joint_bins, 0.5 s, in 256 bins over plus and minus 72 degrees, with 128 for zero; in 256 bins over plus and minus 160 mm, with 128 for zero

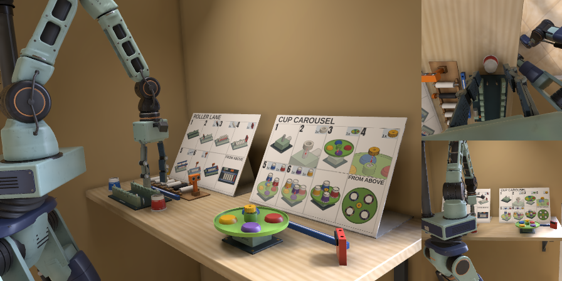R joints -43 22 -8 134 6 24 64, 304 196 902, 0 -1 -100, -57 -82 1, 57. Torso joints 392. Base. Camera 576 -923 1171, -8 99 -14, 100 7 -7

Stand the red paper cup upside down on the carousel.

131 134 131 128 130 122 125 106 128 128 128 128
